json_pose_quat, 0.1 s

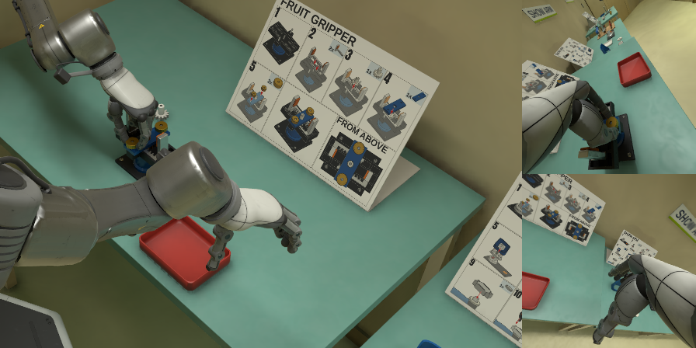R 471 -457 257, 0 0 -100, 100 0 0, 104, tips 9 -10 133, 25 112 135, 7 113 135, -11 113 131. L 448 -7 98, -2 0 -100, -60 80 1, 10, tips 16 -33 134, 16 -68 135, 7 -49 67, -11 -46 60. Base. Camera 93 -1075 1132, 38 60 -70, 89 -45 9
{"right": {"position": [0.471, -0.457, 0.257], "rotation": [0.002, -0.707, -0.707, 0.000], "gripper": 0.104, "thumb": [0.009, -0.010, 0.133], "index": [0.025, 0.112, 0.135], "middle": [0.007, 0.113, 0.135], "ring": [-0.011, 0.113, 0.131]}, "left": {"position": [0.448, -0.007, 0.098], "rotation": [0.009, 0.316, -0.949, -0.002], "gripper": 0.010, "thumb": [0.016, -0.033, 0.134], "index": [0.016, -0.068, 0.135], "middle": [0.007, -0.049, 0.067], "ring": [-0.011, -0.046, 0.060]}, "base": [0.000, 0.000, 0.000]}

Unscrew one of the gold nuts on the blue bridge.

{"right": {"position": [0.471, -0.457, 0.256]}, "left": {"position": [0.449, -0.008, 0.098], "rotation": [0.003, 0.522, -0.853, -0.002], "gripper": 0.000, "thumb": [0.016, -0.055, 0.126], "index": [0.020, -0.044, 0.127], "middle": [0.007, -0.048, 0.068], "ring": [-0.011, -0.046, 0.061]}}
